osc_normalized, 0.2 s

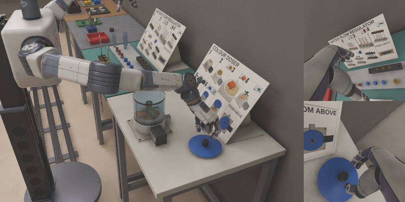R 677 -440 81, -1 0 -100, 70 -72 -1, 44, tips 15 17 124, 24 76 125, 6 76 125, -10 40 66, -21 39 60. L 479 277 383, 0 0 -100, -86 -52 0, 96, tips 15 12 123, 21 -106 124, 4 -106 125, -13 -107 122, -28 -104 102. Base. Camera 289 -1259 809, 17 82 -55, 98 -21 0

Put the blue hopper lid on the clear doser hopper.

[0.001, -0.008, -0.014, 0.000, 0.000, 0.000, 0.08, 0.000, 0.000, 0.000, 0.000, 0.000, 0.000, 0.000, 0.000, 0.000, 0.000, 0.000, 0.000, 0.000, 0.000, 0.000, 0.000, 0.000, 0.000, 0.000, 0.000, 0.000, -1.00, 0.000, 0.000, 0.000, 0.000, 0.000, 0.000, 0.000, 0.000, 0.000, 0.000, 0.000, 0.000, 0.000, 0.000, 0.000, 0.000, 0.000, 0.000]
